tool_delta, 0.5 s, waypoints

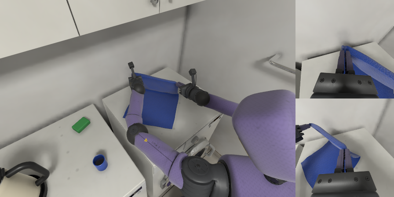R 151 520 606, -42 27 86, 90 0 44, 2. L -93 519 684, -20 27 94, 98 0 21, 3. Camera 707, -2 72 70, 100 3 0

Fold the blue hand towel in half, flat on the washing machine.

R435449459505474498498 L428458445471473512497
